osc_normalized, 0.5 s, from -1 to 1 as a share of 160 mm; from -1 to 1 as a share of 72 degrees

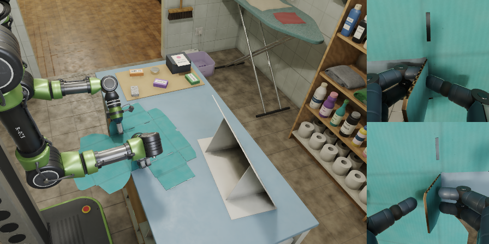R 419 -101 40, -3 21 -98, 13 -97 -21, 29, tips 0 -23 129, 12 23 131, -12 22 131. L 391 111 9, 0 -7 -100, 0 -100 7, 0, tips 0 4 127, 12 -12 128, -12 -8 130. Base. Camera 204 -879 1025, 34 64 -69, 91 -42 6

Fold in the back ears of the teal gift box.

[0.011, -0.047, -0.006, -0.013, -0.002, 0.001, 0.67, 0.000, 0.025, 0.000, 0.000, -0.034, -0.005, 0.000, -0.033, -0.005, 0.000, 0.000, 0.000, 0.000, 0.000, 0.000, 1.00, 0.000, 0.006, 0.003, 0.000, 0.006, -0.006, 0.000, 0.002, -0.007, 0.000, 0.000, 0.000]
